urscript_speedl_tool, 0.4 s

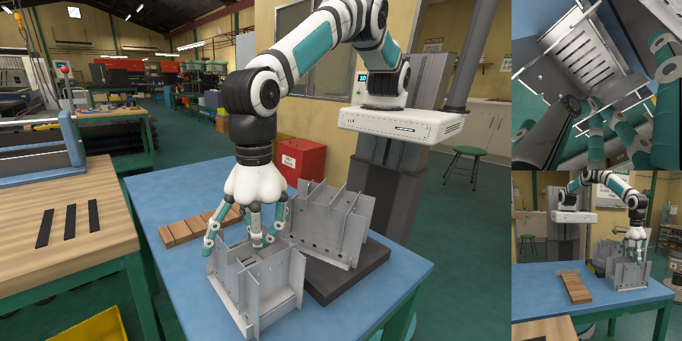R 6 279 355, 5 100 -5, 57 -7 -82, 0, tips 0 -6 146, 89 -29 145, 6 7 147, -6 7 147, -89 -29 145. Base. Camera 427, 0 38 93, 100 0 0

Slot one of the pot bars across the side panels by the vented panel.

speedl(in_tool([-0.001, 0.000, 0.010, 0.00, 0.00, 0.00]), a=5)
rq_move(255)
set_thumb([0.000, 0.000, 0.000])
set_index([0.000, 0.000, 0.000])
set_middle([0.000, 0.000, 0.000])
set_ring([0.000, 0.000, 0.000])
set_little([0.000, 0.000, 0.000])
set_base([0.000, 0.000, 0.000])
